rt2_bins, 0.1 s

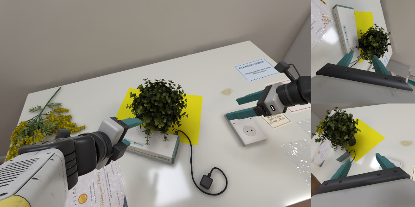R 629 -20 185, 44 51 -73, 59 -78 -19, 91. L 610 351 244, 53 -40 -74, 40 -66 64, 68. Camera 343 293 678, 63 -7 -77, -24 -96 -10

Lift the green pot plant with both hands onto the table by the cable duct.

0 135 139 119 136 114 138 53 136 131 119 115 117 139 97
